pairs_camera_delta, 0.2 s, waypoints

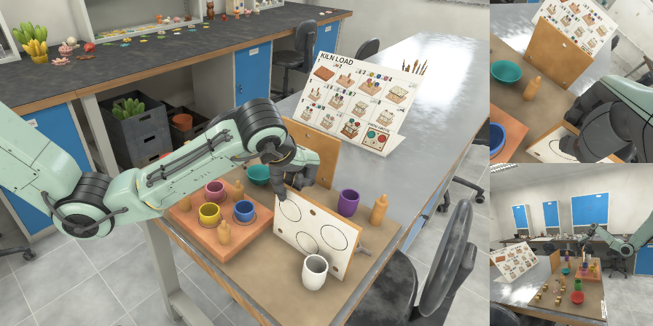R 97 65 699, 0 80 60, 70 -43 58, 4, tips 20 42 148, 30 65 150, 8 65 150, -13 49 75. Base. Camera 645, 0 -80 -60

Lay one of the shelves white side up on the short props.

position x=+6 y=-16 z=-19 rotation rx=+0.1 ry=+0.1 rz=+0.0 grip=-4 thumb thumb_x=+3 thumb_y=+28 thumb_z=-11 index index_x=-2 index_y=-12 index_z=-5 middle middle_x=-1 middle_y=-14 middle_z=-7 ring ring_x=+0 ring_y=+0 ring_z=-3 | base forward=+0 left=+0 turn_left=+0.0
